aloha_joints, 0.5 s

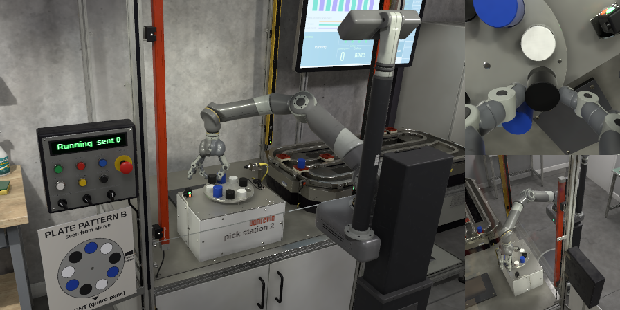R joints -8 59 43 60 -63 88 -33, 687 330 1036, -1 0 -100, 61 80 -1, 35, tips 0 -30 176, 30 94 176, 0 28 178, -30 94 177. Torso joints 839. Base. Camera -949 1052 1833, 83 -42 -36, -44 -90 3
[-0.135, 1.038, 0.748, 1.040, -1.103, 1.529, -0.574, 0.23, 0.000, -0.030, 0.176, 0.030, 0.094, 0.176, 0.000, 0.028, 0.178, -0.030, 0.094, 0.177, 0.839, 0.000, 0.000, 0.000]

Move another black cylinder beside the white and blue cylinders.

[-0.109, 1.047, 0.782, 1.071, -1.129, 1.499, -0.540, 0.13, 0.000, -0.021, 0.172, 0.030, 0.094, 0.176, 0.000, 0.014, 0.174, -0.030, 0.094, 0.176, 0.838, 0.000, 0.000, 0.000]
